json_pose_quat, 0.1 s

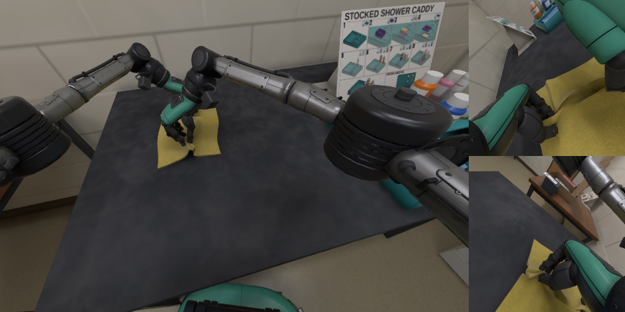R 517 198 42, 0 1 -100, -34 94 1, 3, tips 15 32 126, 23 49 125, 4 51 127, -13 46 121, -27 49 109. L 681 223 18, 1 -2 -100, -33 94 -2, 17, tips 15 -16 125, 21 -46 124, 4 -50 125, -13 -47 122, -28 -50 110. Base. Head 6 37. Camera 179 9 389, 64 8 -76, 10 -100 -2
{"right": {"position": [0.517, 0.198, 0.042], "rotation": [0.002, 0.172, -0.985, -0.004], "gripper": 0.003, "thumb": [0.015, 0.032, 0.126], "index": [0.023, 0.049, 0.125], "middle": [0.004, 0.051, 0.127], "ring": [-0.013, 0.046, 0.121], "little": [-0.027, 0.049, 0.109]}, "left": {"position": [0.681, 0.223, 0.018], "rotation": [0.003, -0.168, 0.986, -0.010], "gripper": 0.017, "thumb": [0.015, -0.016, 0.125], "index": [0.021, -0.046, 0.124], "middle": [0.004, -0.050, 0.125], "ring": [-0.013, -0.047, 0.122], "little": [-0.028, -0.050, 0.110]}, "base": [0.000, 0.000, 0.000], "head": [0.100, 0.651]}

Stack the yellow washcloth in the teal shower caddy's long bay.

{"right": {"gripper": 0.000, "thumb": [0.017, 0.057, 0.118], "index": [0.020, 0.038, 0.120], "middle": [0.005, 0.041, 0.122], "ring": [-0.012, 0.044, 0.120], "little": [-0.027, 0.050, 0.109]}, "left": {"position": [0.681, 0.224, 0.016], "gripper": 0.000, "thumb": [0.016, -0.037, 0.121], "index": [0.020, -0.040, 0.122], "middle": [0.004, -0.047, 0.124], "little": [-0.028, -0.049, 0.110]}, "head": [0.098, 0.651]}
